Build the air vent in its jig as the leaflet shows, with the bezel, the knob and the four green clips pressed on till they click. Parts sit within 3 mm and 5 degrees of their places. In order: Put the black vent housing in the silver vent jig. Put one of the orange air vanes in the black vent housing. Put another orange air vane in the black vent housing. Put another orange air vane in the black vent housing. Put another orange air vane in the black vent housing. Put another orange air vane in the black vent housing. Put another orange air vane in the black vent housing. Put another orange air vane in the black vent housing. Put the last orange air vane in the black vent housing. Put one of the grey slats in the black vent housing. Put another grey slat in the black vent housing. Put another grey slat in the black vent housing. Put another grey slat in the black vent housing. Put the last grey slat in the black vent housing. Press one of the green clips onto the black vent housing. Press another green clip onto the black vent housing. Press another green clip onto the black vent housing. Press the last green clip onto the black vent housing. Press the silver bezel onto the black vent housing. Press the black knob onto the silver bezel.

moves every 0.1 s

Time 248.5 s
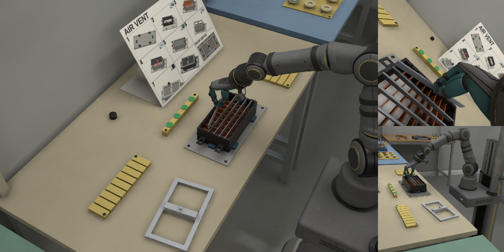C546 R524742514496600502414496551000t512532604i519543606m506546605e615669469

R500502501
hold
hold
hold
hold
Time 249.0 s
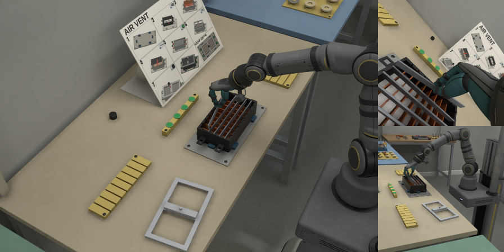C546 R524743514496600502414496551000t512532604i519543606m506546605e615669469

hold
hold
R500499501
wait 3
R500501500500503500500
R500501500499505500500
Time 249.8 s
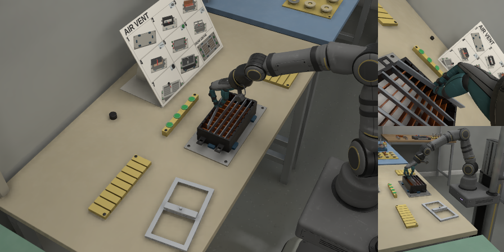C546 R524743514496600502414496552000t512532604i519543606m506546605e615669469

R500502500498507501500
R499502501498509501500
R499502501498509501500
R499502501498508501500
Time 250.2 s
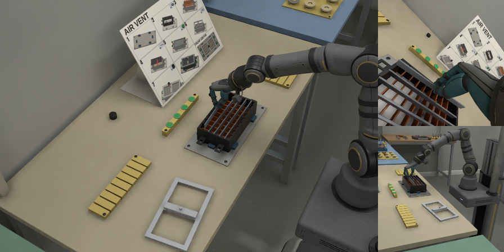C546 R524743514496600500420496559000t512532604i519543606m506546605e614669468

R500502501
R500503501499503501500
R500503501
R500503501500501500500
